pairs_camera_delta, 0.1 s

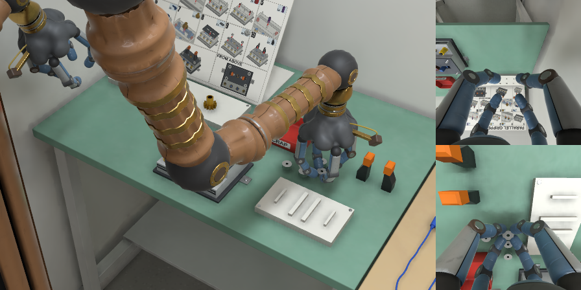R 242 60 1545, -1 76 65, -98 12 -16, 18, tips 0 -19 177, 19 0 177, 0 18 177, -19 0 178. L -335 -181 1542, 26 41 87, -94 33 12, 50, tips 0 35 179, 35 0 179, 0 -35 179, -34 0 179. Base. Camera 1102, 0 -75 -66

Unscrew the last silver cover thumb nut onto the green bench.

R: position x=-1 y=+11 z=+9 rotation rx=+0.3 ry=+0.2 rz=-0.5 grip=-14 thumb thumb_x=+0 thumb_y=+10 thumb_z=-5 index index_x=-13 index_y=-1 index_z=-7 middle middle_x=-2 middle_y=-14 middle_z=-8 ring ring_x=+15 ring_y=+1 ring_z=-8 | L: position x=+0 y=+0 z=+0 grip=-1 thumb thumb_x=+0 thumb_y=+0 thumb_z=-1 index index_x=+0 index_y=+0 index_z=+0 middle middle_x=+0 middle_y=+0 middle_z=+0 ring ring_x=+0 ring_y=+0 ring_z=+0 | base forward=+0 left=+0 turn_left=+0.0
